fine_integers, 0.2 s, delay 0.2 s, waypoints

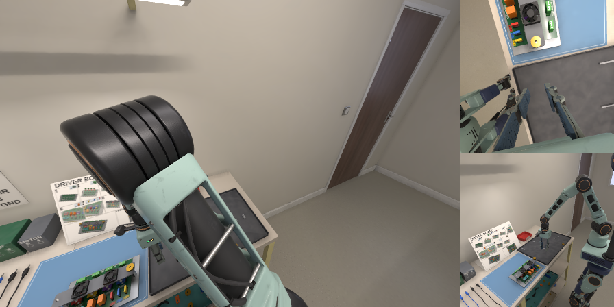R 401 201 121, 0 1 -100, 100 5 0, 39. Base. Camera 1 96 742, 78 -38 -51, -44 -90 0
40069,20064,12129,-21687,-22727,-111,3879,0,0,0

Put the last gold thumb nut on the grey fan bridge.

39525,16883,11829,-19834,-24354,-110,3879,-63,-12,5
